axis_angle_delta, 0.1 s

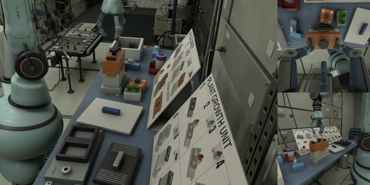R 301 -33 247, 0 0 -100, -92 -38 0, 60, tips 0 -38 146, 33 19 147, -33 19 147. Base. Camera -132 -975 573, 45 74 -51, 87 -50 3

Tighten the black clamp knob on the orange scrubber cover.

position: 0.0 0.0 1.9; rotation: 0.07 0.99 0.12 0.2; gripper: 6.0; thumb: 0.0 -0.1 0.0; index: 0.0 0.0 -0.1; middle: 0.0 0.1 -0.1
base: 0.0 0.0 0.0
